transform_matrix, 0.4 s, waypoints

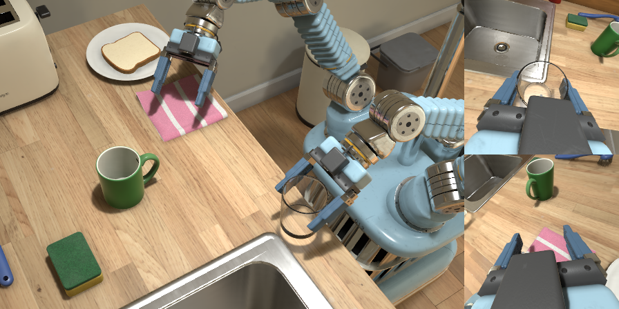R 633 -131 990, 66 50 -56, 61 -79 1, 84. L 580 212 992, 83 2 -55, 3 -100 0, 82. Camera 992 615 1813, -35 -53 -77, -85 52 3
right matrix: 0.439 0.611 0.659 0.633 0.345 -0.792 0.504 -0.131 0.830 0.006 -0.558 0.990; gripper: 0.084
left matrix: 0.550 0.027 0.835 0.580 0.017 -1.000 0.021 0.212 0.835 0.003 -0.550 0.992; gripper: 0.082

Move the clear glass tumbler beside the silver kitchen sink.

right matrix: 0.321 0.416 0.851 0.669 0.163 -0.909 0.383 -0.086 0.933 0.016 -0.360 1.009; gripper: 0.088
left matrix: 0.549 0.071 0.833 0.578 0.041 -0.997 0.058 0.241 0.835 0.003 -0.551 0.974; gripper: 0.066
